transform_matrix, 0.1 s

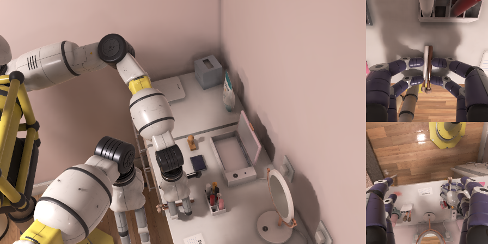R 550 -290 1087, 0 0 -100, -7 100 0, 202, tips 29 -117 235, 29 116 235, -29 116 235, -29 -116 235. L 681 -82 759, 0 0 -100, 17 -99 0, 18, tips 29 23 210, 29 -20 209, -29 -22 210, -29 21 209. Camera 736 -968 2301, 0 66 -75, 99 -9 -7
right matrix: -0.998 -0.065 0.000 0.550 -0.065 0.998 0.000 -0.290 0.000 0.000 -1.000 1.087; gripper: 0.202; thumb: 0.029 -0.117 0.235; index: 0.029 0.116 0.235; middle: -0.029 0.116 0.235; ring: -0.029 -0.116 0.235
left matrix: 0.985 0.172 0.005 0.681 0.172 -0.985 0.001 -0.082 0.005 0.000 -1.000 0.759; gripper: 0.018; thumb: 0.029 0.023 0.210; index: 0.029 -0.020 0.209; middle: -0.029 -0.022 0.210; ring: -0.029 0.021 0.209

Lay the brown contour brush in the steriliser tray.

left matrix: 0.985 0.172 0.004 0.681 0.172 -0.985 0.001 -0.082 0.004 0.000 -1.000 0.764; gripper: 0.003; thumb: 0.029 0.021 0.209; index: 0.029 -0.016 0.207; middle: -0.029 -0.017 0.208; ring: -0.029 0.015 0.208
